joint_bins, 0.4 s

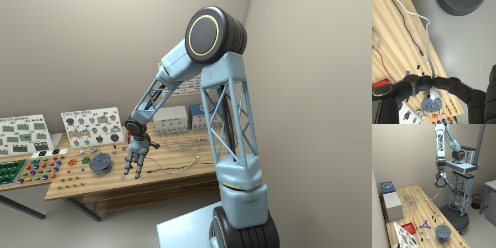R joints 8 36 40 122 -37 31 -86, 557 253 315, 2 10 -100, -80 59 4, 0, tips 0 -14 158, 30 115 165, 0 9 160, -30 116 164. Torso joints 721. Base. Camera 17 178 1074, 67 -22 -71, -31 -95 0

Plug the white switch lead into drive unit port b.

135 136 108 112 136 123 150 0 128 128 128 128 128 128 128 128 128 128 128 128 128 128 128 128
